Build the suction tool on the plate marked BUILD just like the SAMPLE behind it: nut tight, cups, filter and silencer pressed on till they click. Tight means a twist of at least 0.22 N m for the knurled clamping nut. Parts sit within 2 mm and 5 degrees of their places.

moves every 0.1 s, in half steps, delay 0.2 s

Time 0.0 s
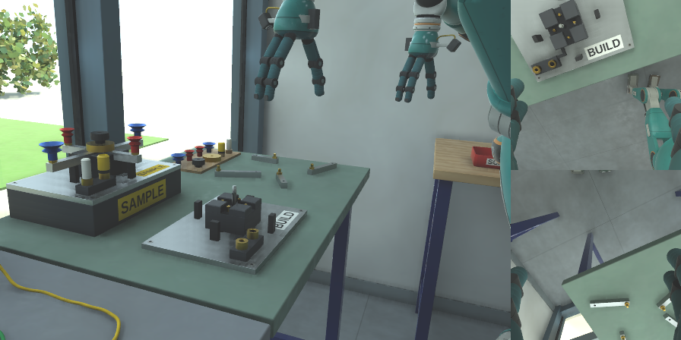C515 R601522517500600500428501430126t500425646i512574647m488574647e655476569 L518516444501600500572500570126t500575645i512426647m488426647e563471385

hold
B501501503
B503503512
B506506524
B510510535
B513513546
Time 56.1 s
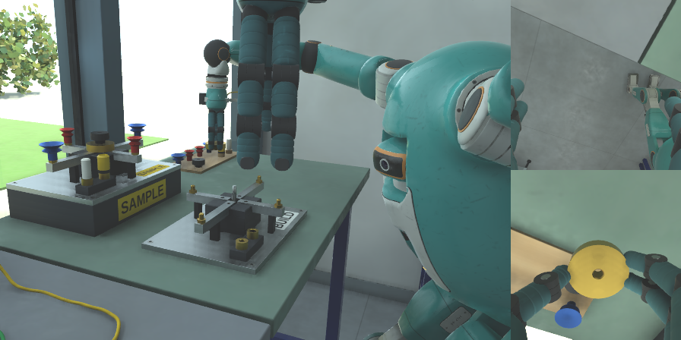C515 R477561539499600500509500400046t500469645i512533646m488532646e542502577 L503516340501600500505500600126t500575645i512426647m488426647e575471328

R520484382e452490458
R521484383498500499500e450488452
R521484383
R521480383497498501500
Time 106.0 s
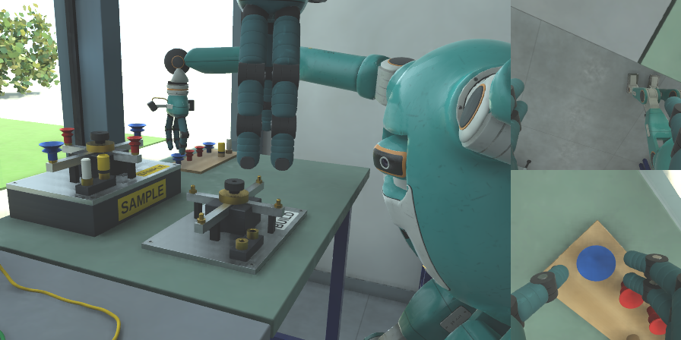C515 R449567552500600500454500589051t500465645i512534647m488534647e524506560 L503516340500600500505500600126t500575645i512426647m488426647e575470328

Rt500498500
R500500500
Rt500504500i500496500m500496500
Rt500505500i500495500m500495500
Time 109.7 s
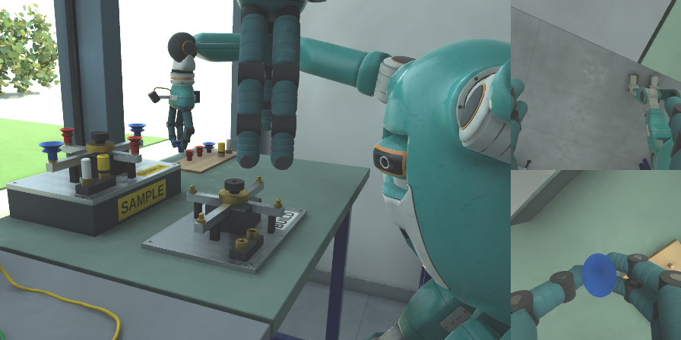C515 R456558522498600501448498585014t500485643i512517645m488515645e523498558 L503516340500600500505500600126t500575645i512426647m488426647e575470328

R528488382502492501500
R528486384501492503500
R528486384499492502500e474484437
R528484382499492502500
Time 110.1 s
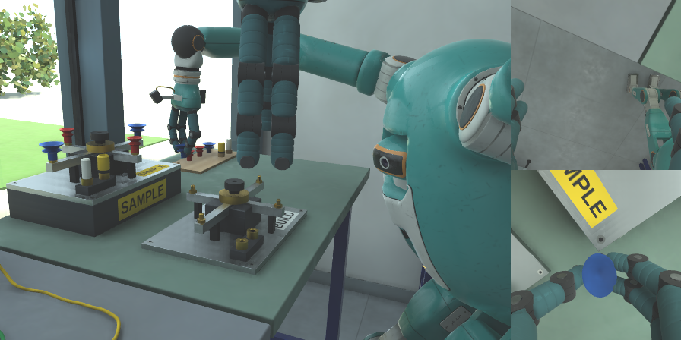C515 R463555493496600501442497582014t500485643i512517645m488514645e518496548 L503516340500600500505500600126t500575645i512426647m488426647e575470328

R527484381499492502500
R528486379499490502500
R528486382499490502500
R528486384501492503500e487488406
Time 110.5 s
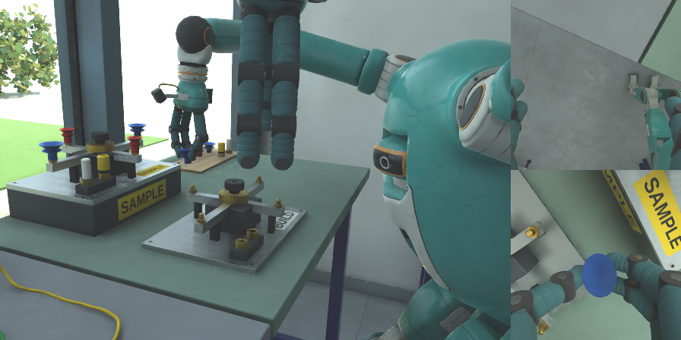C515 R469552467494600501438496578013t500485643i512517645m488514645e512493533 L503516340500600500505500600126t500575645i512426647m488426647e575470328

R528484382501492503500e496482397
R528484382499492502500
R528490382499494502500t500524488i500477489m500482492
R527494386499494502500
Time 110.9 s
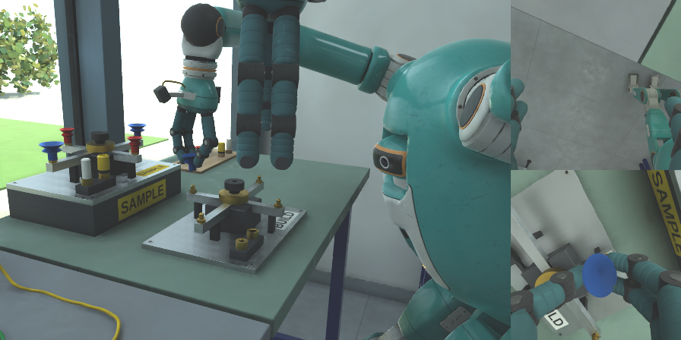C515 R475549442493600501433494574013t500485643i512517645m488514645e510490513 L503516340501600500505500600126t500575645i512426647m488426647e575470328

R524506395499494502500
R519520413499494502500
R513534448499496502500
R505540478499498502500e502514479
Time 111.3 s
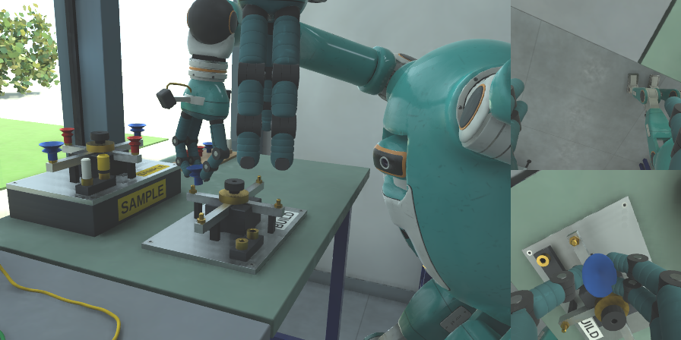C515 R480549419492600501430494571013t500485643i512517645m488513645e512492491 L503516340500600500505500600126t500575645i512426647m488426647e575470328

R501528494
hold
hold
hold
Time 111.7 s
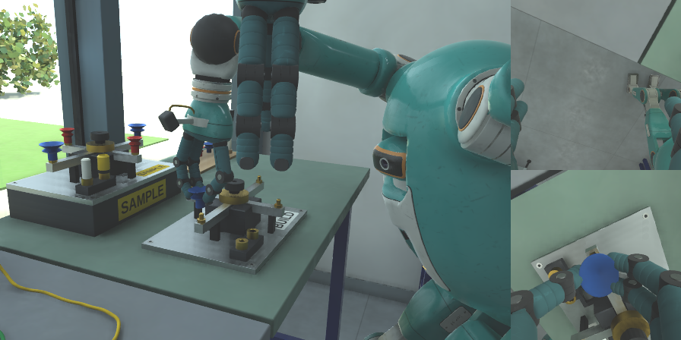C515 R482555414491600501429493570014t500484644i512517645m488513645e513495484 L503516340500600500505500600126t500575645i512426647m488426647e575471328

R501506503
R504510502
R502514501
R500514500
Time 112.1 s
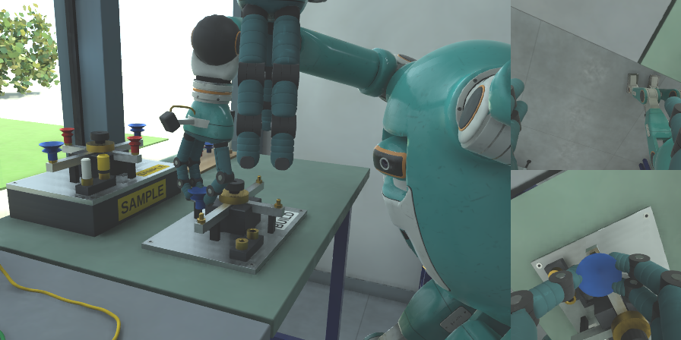C515 R482556414491600500429493570016t500483644i512518645m488515645e513495484 L503516340500600500505500600126t500575645i512426647m488426647e575471328

R500514500
R500514500
R500518500t500528485i500474488m500481491
R500520500
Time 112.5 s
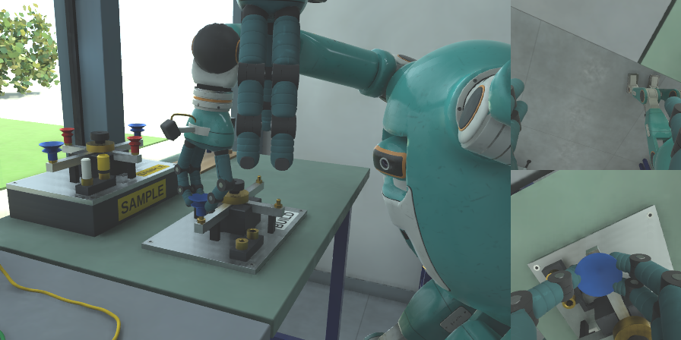C515 R482559414491600500429493570018t500482645i512519646m488515645e512497485 L503516340500600500505500600126t500575645i512426647m488426647e575471328

R500524500
R500532500
R500532500t500529484i500475490m500479491
R499528502
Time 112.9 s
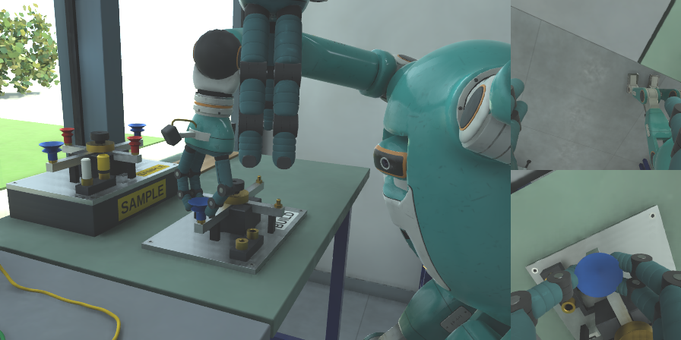C515 R482560414490600500429493570020t500481644i512520646m488517645e512498485 L503515340500600500505500600126t500575645i512426647m488426647e575470328

R499518502
R497508501
R498500499
R498494499
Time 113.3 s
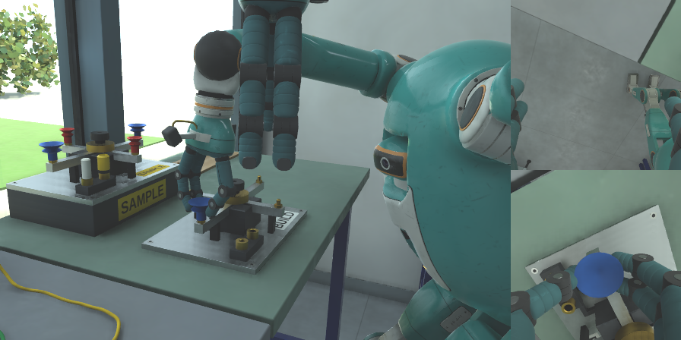C515 R482561414490600500429493570021t500481644i512521646m488518645e512498485 L503516340500600500505500600126t500575645i512426647m488426647e575471328

R498494499
hold
hold
R500500500500500500500
hold
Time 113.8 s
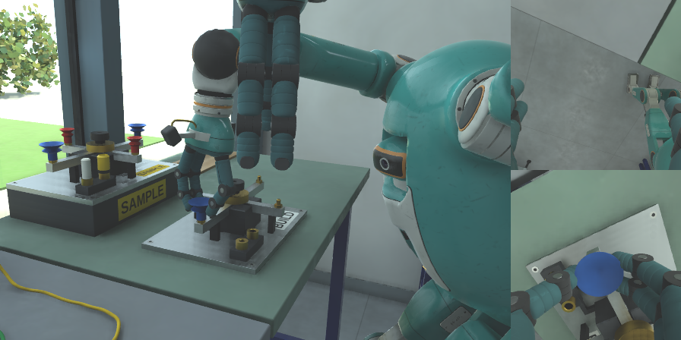C515 R482560414491600501429493570022t500481644i512521646m488518645e512498484 L503516340500600500505500600126t500575645i512426647m488426647e575471328

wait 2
Rt500519492i500483495m500485495
Rt500503499i500497499m500497499
Rt500499500i500501500m500501500
Rt500498500i500502500m500502500
Rt500497500i500503500m500503500
Rt500495500i500504500m500506500
Rt500494500i500505499m500507500
Rt500495501i500503500
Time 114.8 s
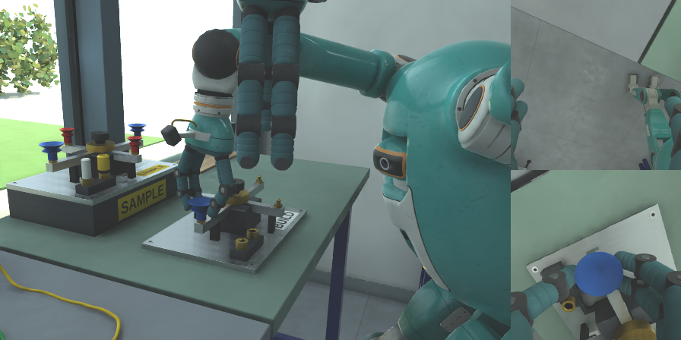C515 R482560414491600501429493570030t500477645i512525647m488522646e512498484 L503516340500600500505500600126t500575645i512426647m488426647e575471328

hold
hold
R500490500t500495500i500505500m500505500
R499466502t500495500
R496450516500496500500t500499500i500501500m500501501
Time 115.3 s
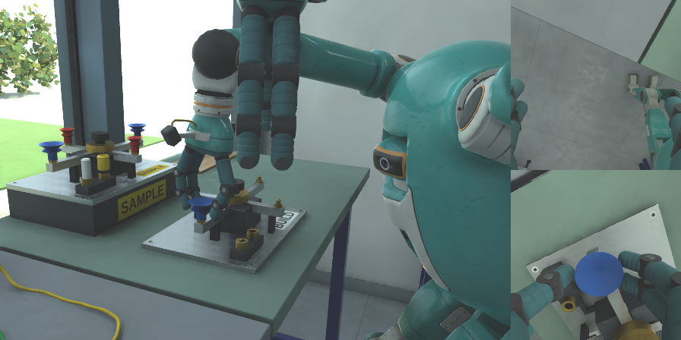C515 R482560414491600501429493570040t500471645i512529647m488528646e512498484 L503516340500600500505500600126t500575645i512426647m488426647e575471328

R490458551500490500500i500498500
R483472586500486500500
R480488611501482498500e481488609
R480498620501478498500e489494618
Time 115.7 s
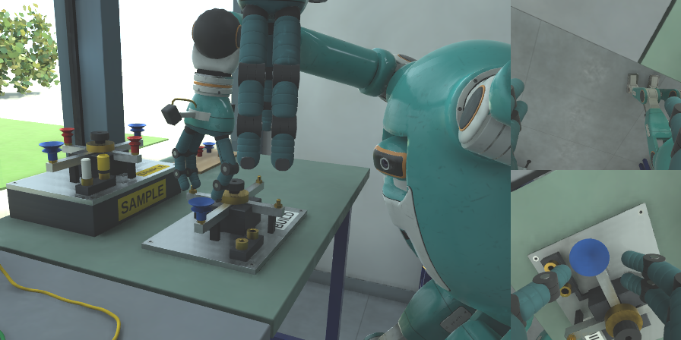C515 R481552418491600500426493567046t500468645i512531647m488531647e512494489 L503516339500600500505500600126t500575645i512426647m488426647e575471328

R480504624501476498500e496500619
R478504623501474498500e503506614
R478506623502474496500e511508607
R479506622502474496500e518510601
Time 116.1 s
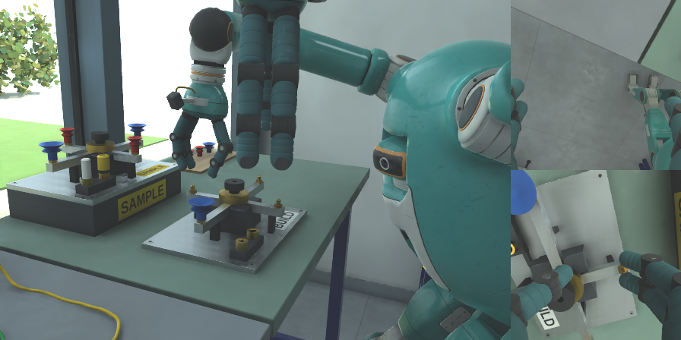C515 R477551440491600499418493557043t500469645i512530647m488530647e509492514 L503516340500600500505500600126t500575645i512426647m488426647e575471328

R479504622502474496500e525508596
R479504622502472496500e529510589
R479504622501472498500e532510583
R478506623501472498500e535508576
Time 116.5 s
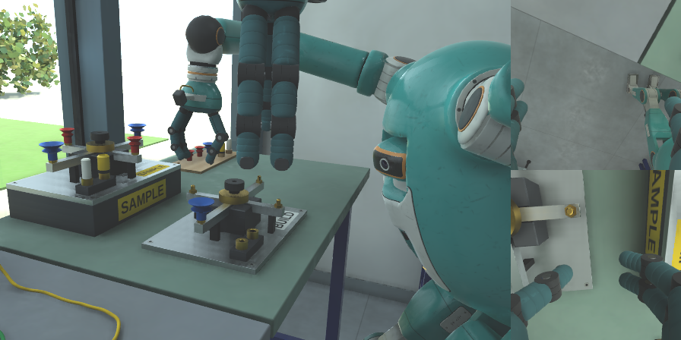C515 R472552470494600498407495538043t500469645i512530647m488530647e513494536 L503516340500600500505500600126t500575645i512426647m488426647e575471328

R479504622501472498500
R479504622504472497500
R479506622504472497500
R479506622501472498500
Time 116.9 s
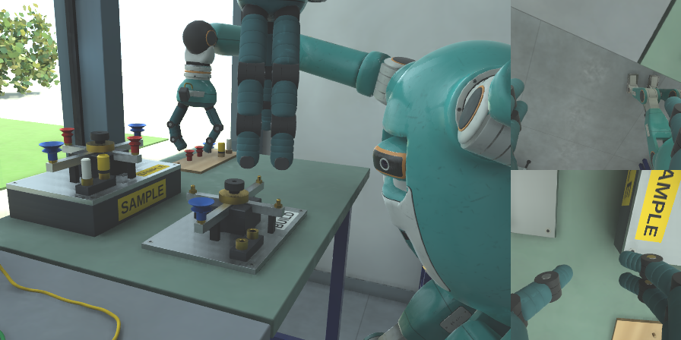C515 R468553496496600497402497517043t500469645i512530647m488530647e521496554 L503516340500600500505500600126t500575645i512426647m488426647e575471328

R478506623503472499500
R479506622503474499500e526504533
R479504622503474499500e523500525
R479504622503474499500e517504520
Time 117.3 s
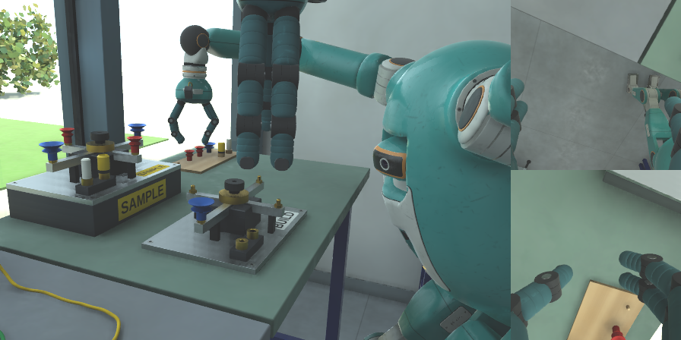C515 R463554522498600498400498497043t500469645i512530647m488530647e528499564 L503516340500600500505500600126t500575645i512426647m488426647e575471328

R479508622503476499500e510508512
R479514617503478499500
R482522601503480499500
R485532578502484501500
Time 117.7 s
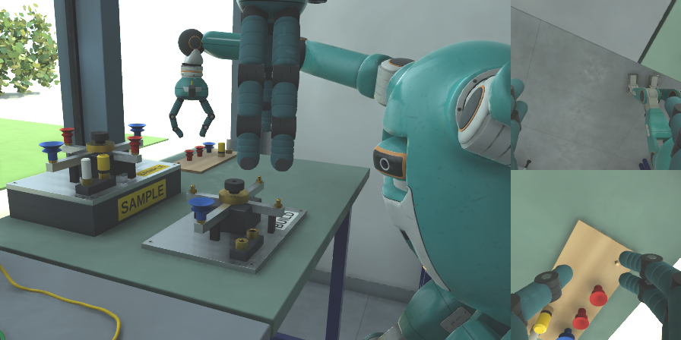C515 R459555549500600498402500478043t500469645i512530647m488530647e532500568 L503516340500600500505500600126t500575645i512426647m488426647e575471328

R491540549502490501500
R495536522502494501500
R498520508
hold
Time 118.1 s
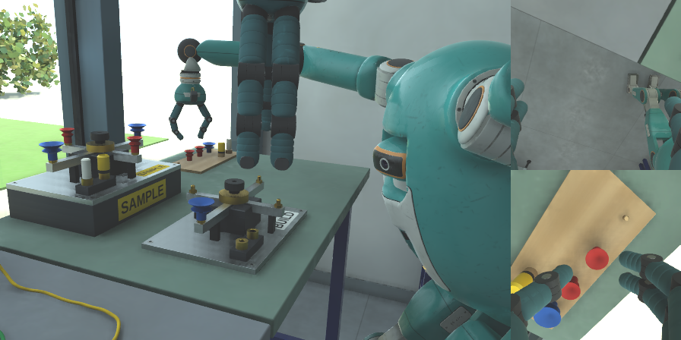C515 R456562566501600499405500467043t500469645i512530647m488530647e531504568 L503516340500600500505500600126t500575645i512426647m488426647e575471328

hold
R501522498t500502500i500497500m500497500
R500544500t500504499i500497499m500496499
R498550499t500502500i500498500m500498500
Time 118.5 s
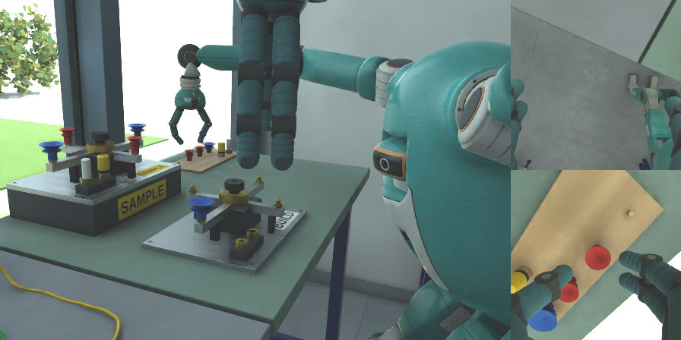C515 R455564567500600500406500466043t500469645i512530647m488530647e530506568 L503516340500600500505500600126t500575645i512426647m488426647e575471328

R498540499t500506499i500495499m500495499
R500522500t500500501i500500501m500500501
Rm500501500
R500500500i500502500m500502500
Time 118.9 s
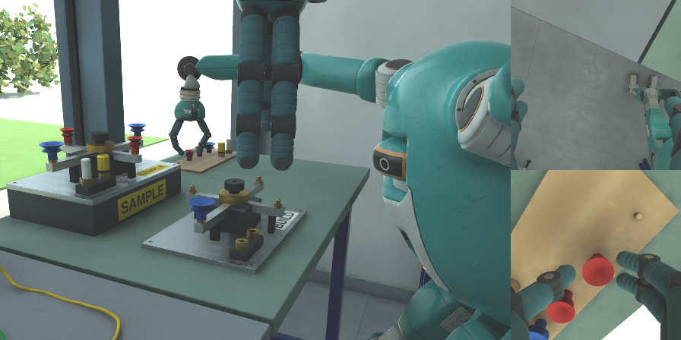C515 R455572567500600500406500466038t500472645i512527646m488527647e530510568 L503516340500600500505500600126t500575645i512426647m488426647e575471328

Rt500504500i500495500m500495500
Rt500506500
Rm500495500
Rt500506500i500495500m500494500
Rt500506500i500495500m500494500
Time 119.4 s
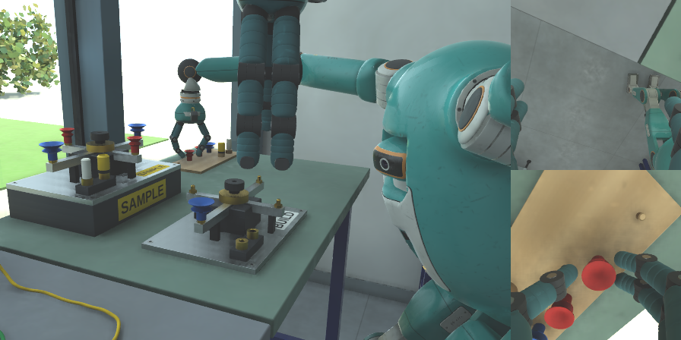C515 R455574567500600500406500466031t500475646i512524647m488524647e530510569 L503516340500600500505500600126t500575645i512426647m488426647e575471328

Rt500506500i500495500
Rt500506500i500495500m500494500
Rt500501500i500494500m500494500
Rt500507497i500495498m500494498
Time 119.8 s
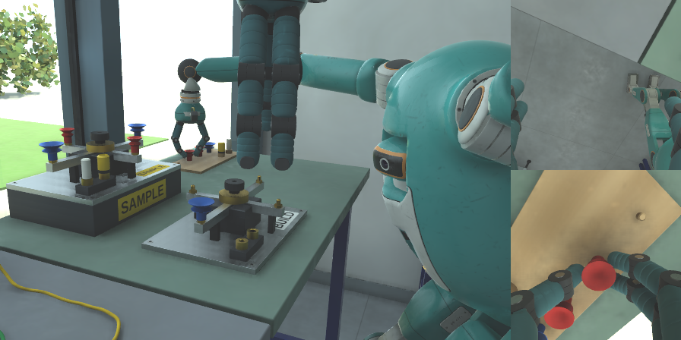C515 R455574567500600500406500466019t500482646i512519647m488518647e530510569 L503516340500600500505500600126t500575645i512426647m488426647e575471328

Rt500519491i500486494m500486494
Rt500531482i500478489m500478489
Rt500532481i500476488m500476488
R500498500i500475488
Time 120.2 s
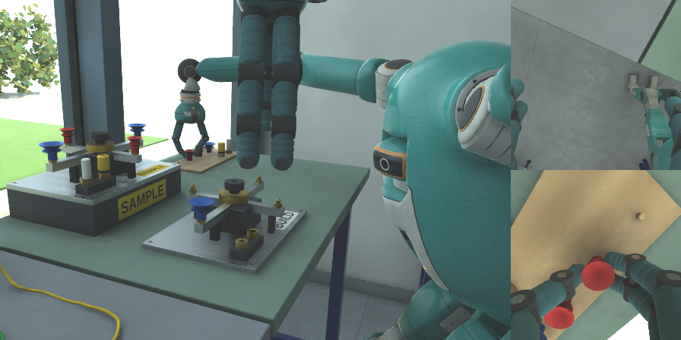C515 R455574567500600500406500466016t500483646i512516647m488515647e530510569 L503516340500600500505500600126t500575645i512426647m488426647e575471328

R501490498t500528484
R501478498i500475488
R500464500e499478497
R500462500
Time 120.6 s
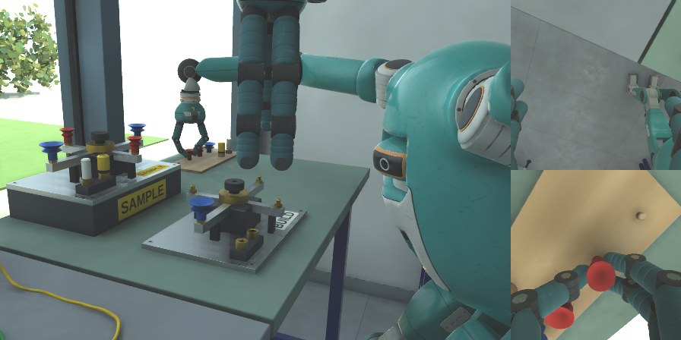C515 R455574567500600500406500466009t500488643i512515646m488513646e530510569 L503516340500600500505500600126t500575645i512426647m488426647e575471328

R500474500
hold
hold
hold
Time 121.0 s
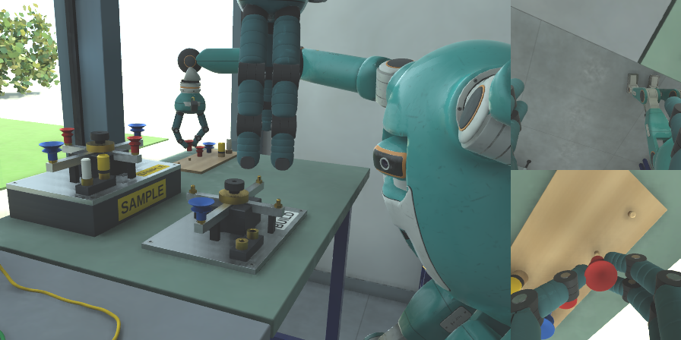C515 R455567567500600500406500466010t500487644i512516646m488514646e531506568 L503516340500600500505500600126t500575645i512426647m488426647e575471328

R507486486500496500500
R515474467500492500500
R525470441500488500500
R535478422500484500500
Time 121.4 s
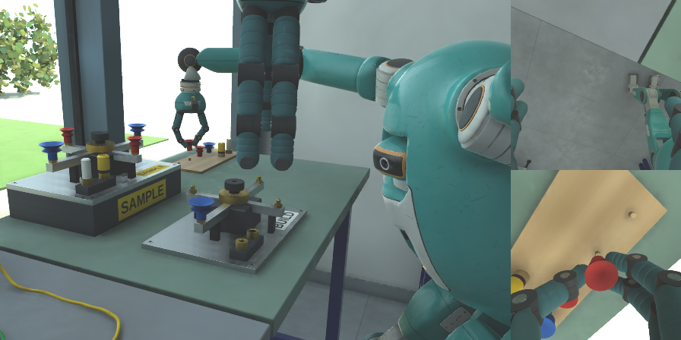C515 R456566566500600500406500465011t500487644i512517647m488514646e531506569 L503516340501600500505500600126t500575645i512426647m488426647e575471328

R544482405499478502500
R546484396497476501500e513484509
R549486390497474501500i500472486m500476488e505484503
R548488388497474501500e497488496
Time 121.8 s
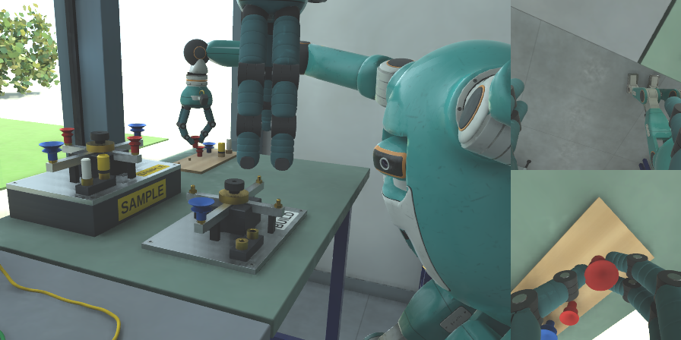C515 R463561550499600500411499454012t500487644i512517647m488514646e535502572 L503516340500600500505500600126t500575645i512426647m488426647e575471328

R550490389497472501500e490490488 Le499500502
R547488389497472501500
R549488390498470499500
R549486390498470499500
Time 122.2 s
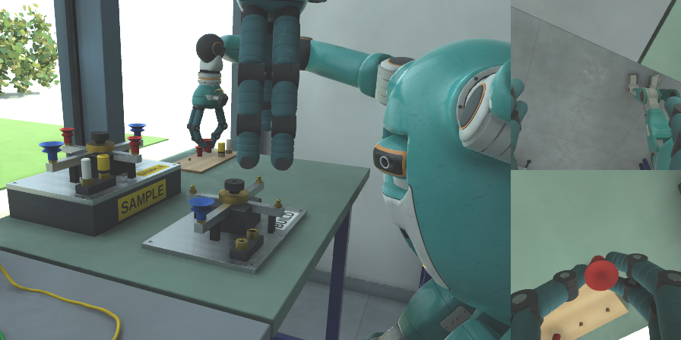C515 R473558526498600498422497438012t500487644i512517647m488514646e535499571 L503516340501600500505500600126t500575645i512426647m488426647e575470328

R549488390497470501500
R547488389496470500500e463490459
R548488388496470500500e458490450
R547488389497472501500e456490442
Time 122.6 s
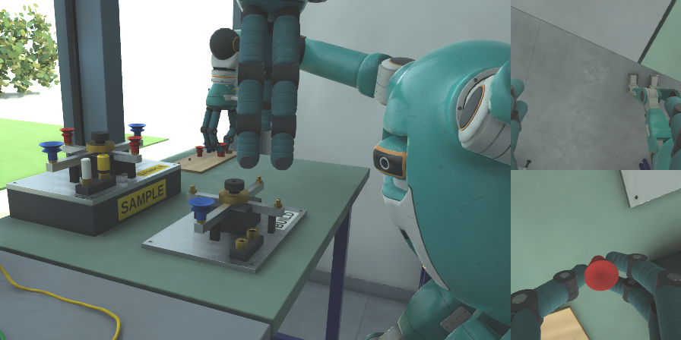C515 R484555502498600497437496422012t500487644i512517647m488514646e529499565 L503516340500600500505500600126t500575645i512426647m488426647e575470328

R549490390498472499500e457492435
R549488390498472499500e457490426
R549488390497472501500e460492419
R547486389496474500500e465490415
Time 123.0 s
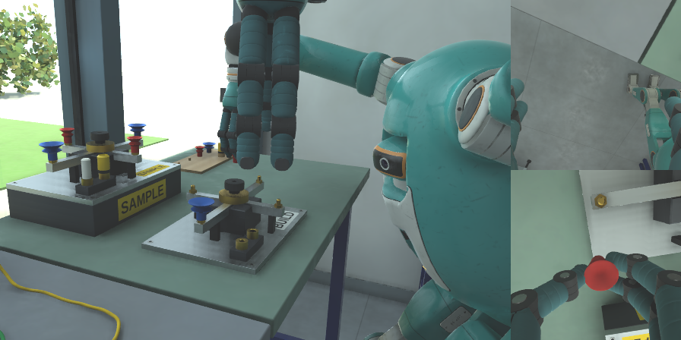C515 R494552478498600495456495410012t500487644i512517647m488514646e520496552 L503516340501600500505500600126t500575645i512426647m488426647e575470328

R547488389496474500500
R548492392498476499500
R544498401498478499500
R536508415497482501500
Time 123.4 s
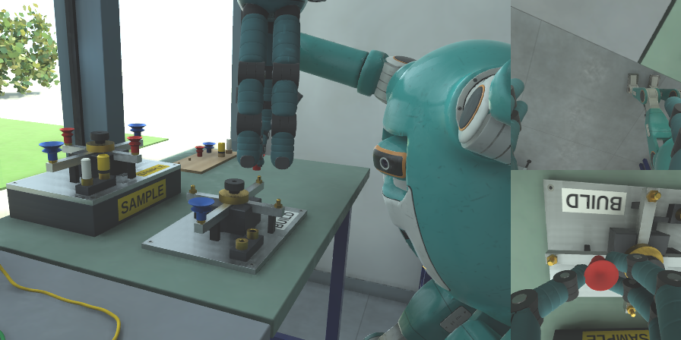C515 R505550455500600493475493404012t500487644i512517647m488514646e512494534 L503516340500600500505500600126t500575645i512426647m488426647e575470328

R524522445497488501500
R512532472498494499500
R505524491
R501510498
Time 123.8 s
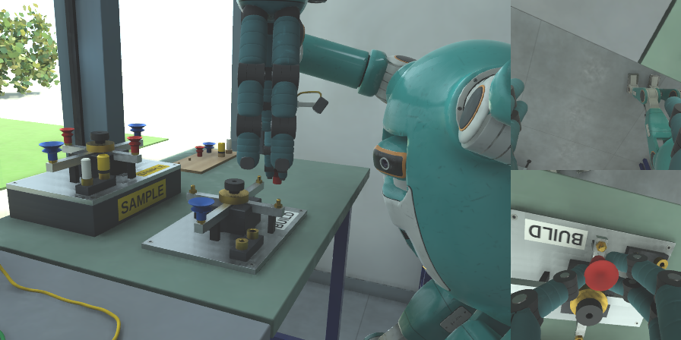C515 R513552437500600492488492401012t500487644i512517647m488514646e509495517 L503516340501600500505500600126t500575645i512426647m488426647e575470328

hold
hold
R500504500
R501510498
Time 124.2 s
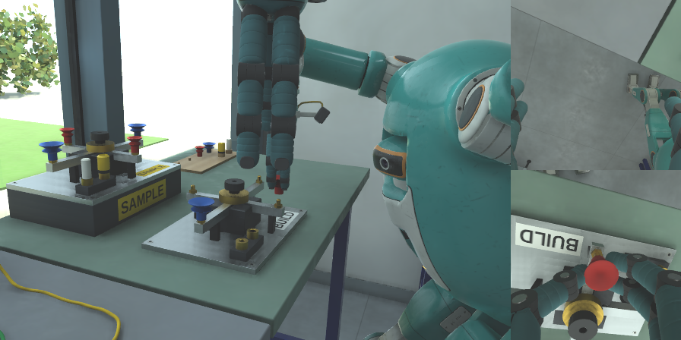C515 R513555436501600492489492401012t500487644i512517647m488514646e508497516 L503516340500600500505500600126t500575645i512426647m488426647e575470328

R501512498t500528484i500471485
R500514500e500500500
R499514502
R499514502
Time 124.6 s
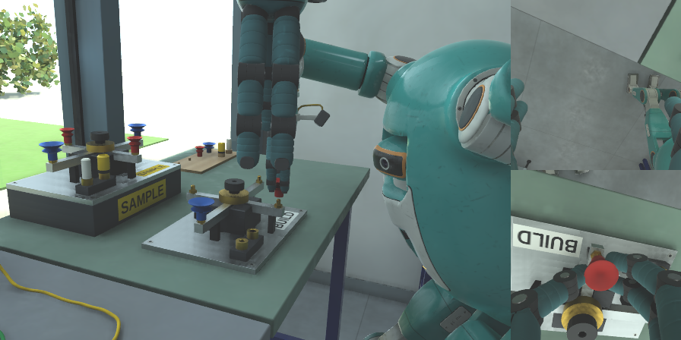C515 R513556435501600492488492401012t500487644i512517647m488514646e508498515 L503516340500600500505500600126t500575645i512426647m488426647e575470328

R500516500
R500520500
R500522500
R500528500
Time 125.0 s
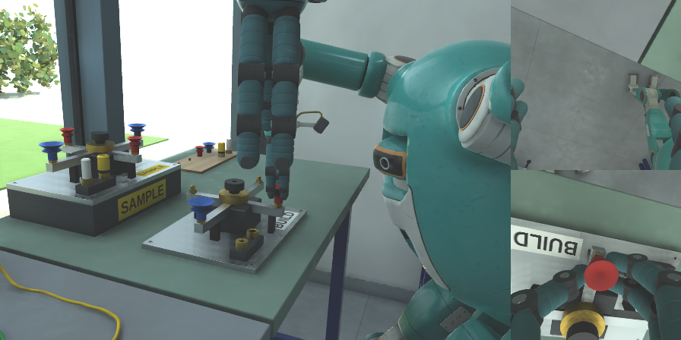C515 R513560435501600492488492401012t500487644i512517647m488514646e508499516 L503516340500600500505500600126t500575645i512426647m488426647e575470328

R500528500
Rt500530482i500474488
R501510503
R500482500t500524486i500479491m500487494
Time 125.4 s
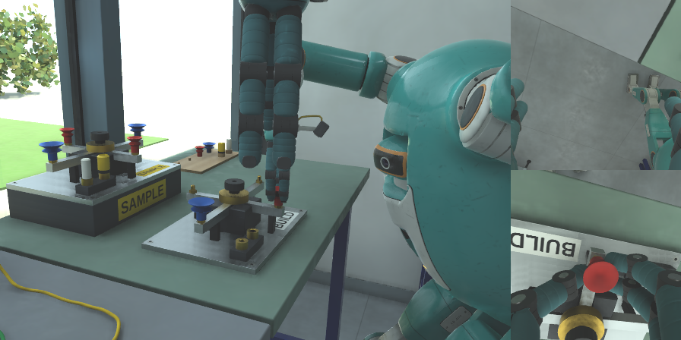C515 R513561435500600491489491401011t500486644i512516645m488512645e508500516 L503516340500600500505500600126t500575645i512426647m488426647e575470328

R499474497
R499470497i500478490m500484492
R500474500t500523485i500476489
hold
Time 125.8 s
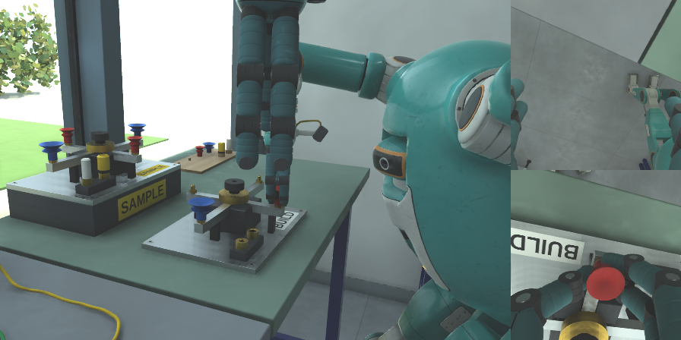C515 R513563436502600492489493401000t500493642i512513645m488506644e507501515 L503516340501600500505500600126t500575645i512426647m488426647e575470328

hold
hold
R500510500
R500518500
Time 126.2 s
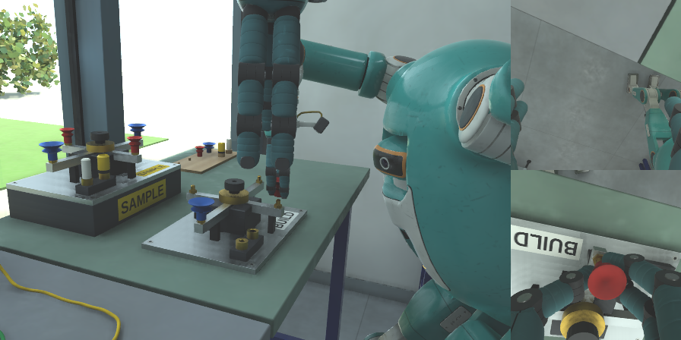C515 R513559436501600492488492401000t500494642i512514646m488505643e508499516 L503516340500600500505500600126t500575645i512426647m488426647e575470328

R500528500
R500530500
R500526500
hold
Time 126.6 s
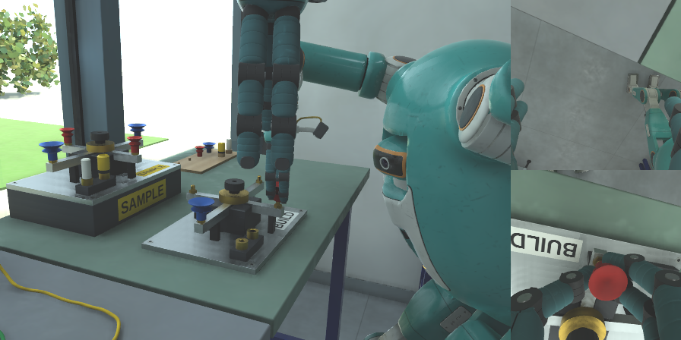C515 R513562435501600491489492401000t500494641i512514646m488504642e507501516 L503516340500600500505500600126t500575645i512426647m488426647e575470328

R496498496t500520488i500475487m500498500
R496480494t500519489i500477489m500497499
R495472493
R498478499t500519489i500475488m500494498
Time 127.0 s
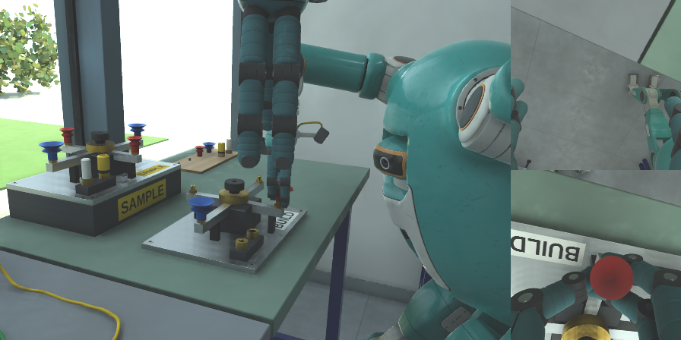C515 R514564436501600492489492401000t500497639i512513646m488495638e507502516 L503516340500600500505500600126t500575645i512426647m488426647e575470328

R502490501
hold
R500498500t500520487i500473486m500493496
hold
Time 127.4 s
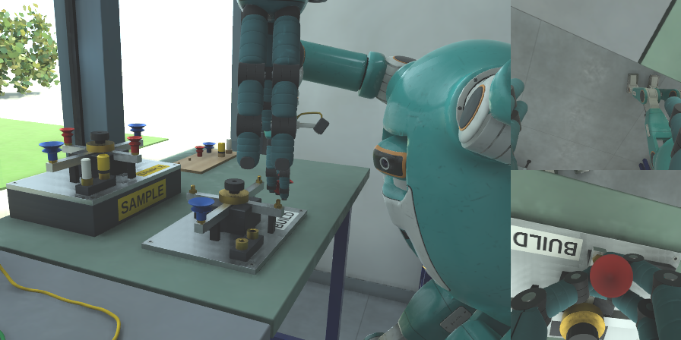C515 R513559435501600492488492401000t500499640i512514647m488496639e508500515 L503516340500600500505500600126t500575645i512426647m488426647e575470328

R500500500
R500510500e500498500
R500520500
R500530500
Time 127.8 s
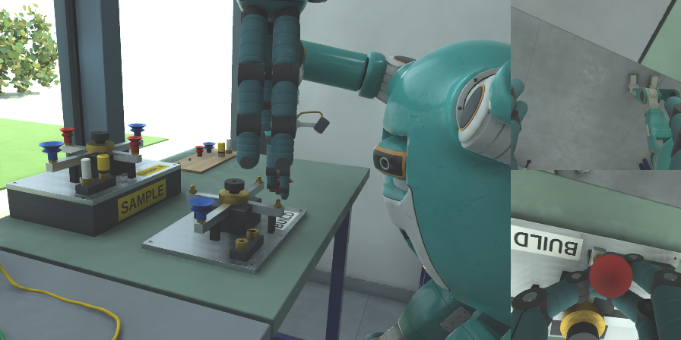C515 R513559435501600492488492401000t500499640i512514647m488496639e508500516 L503516340500600500505500600126t500575645i512426647m488426647e575470328

R500536500
R500528500
R501524498t500517490i500474488m500494498
R499506497t500513494i500477490m500497500
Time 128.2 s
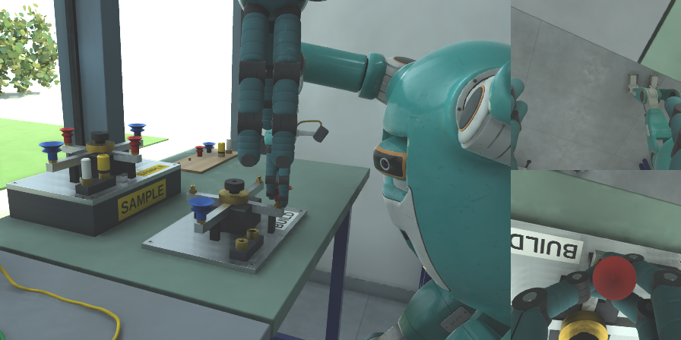C515 R513563436500600491488491401000t500500639i512514646m488495638e507501516 L503515340500600500505500600126t500575645i512426647m488426647e575470328

R501488498t500509496i500480492m500500501
R499480497t500508496i500481492m500501501
R501478498t500511494i500480491m500499500
Rt500512494i500479491
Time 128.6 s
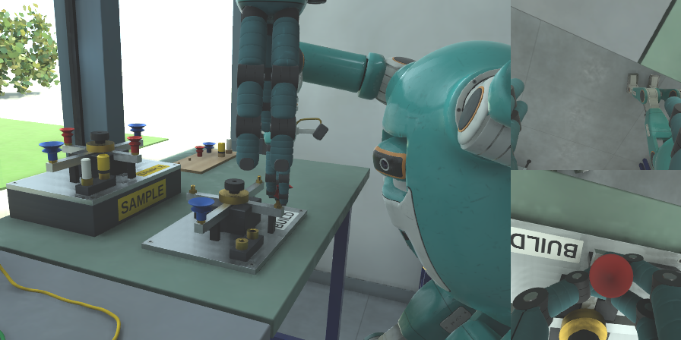C515 R513562436501600491489492401000t500499640i512514647m488495639e507501516 L503516340501600500505500600126t500575645i512426647m488426647e575471328

R500494500t500512493m500498500
Rt500513492i500478490m500497499
Rt500514491i500477489m500496498
Rt500515491i500476489
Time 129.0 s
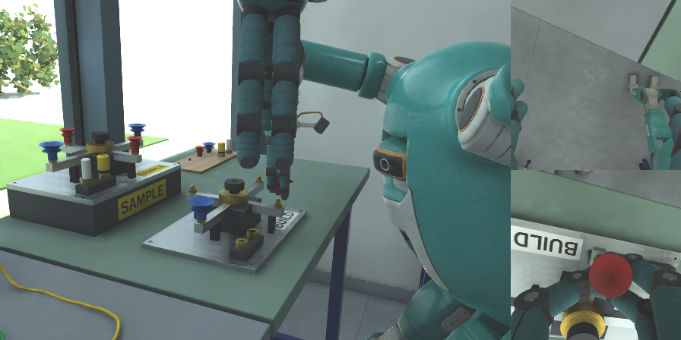C515 R513559435501600492488492401000t500499641i512514647m488496640e508499516 L503516340500600500505500600126t500575645i512426647m488426647e575470328

R500492500t500516491m500495498
R500482500t500516490i500475489
R500476500t500517489i500474488m500494497
R500480500t500518488m500493496
R500488500t500519488i500473487m500492496
